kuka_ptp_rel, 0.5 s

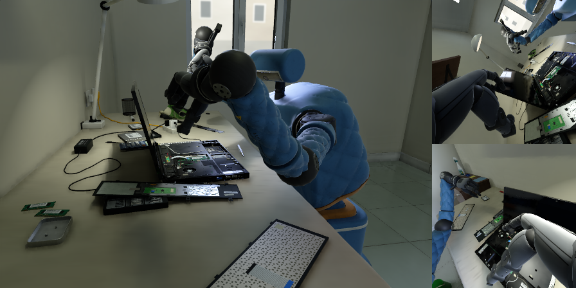R joints 130 8 -50 89 97 -88 77, 509 104 270, -44 49 -76, 86 48 -19, 96, tips 17 -13 122, 29 101 125, 6 107 125, -13 40 67. L joints 106 55 -11 57 113 -107 -65, 631 457 229, 45 -46 -76, -6 84 -54, 39, tips 17 -9 116, 27 -84 117, 6 -44 75, -13 -40 67. Torso joints 41. Camera 651 1072 350, -16 -94 -29, -99 16 0

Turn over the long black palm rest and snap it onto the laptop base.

R: PTP_REL {A1 -4.68, A2 -2.01, A3 3.01, A4 -1.59, A5 -3.55, A6 -2.85, A7 -1.71}
L: PTP_REL {A1 -6.75, A2 -0.01, A3 0.26, A4 0.09, A5 0.42, A6 1.95, A7 -3.61}
L: GRIP(38.7)
SET_torso({t1 27.2})
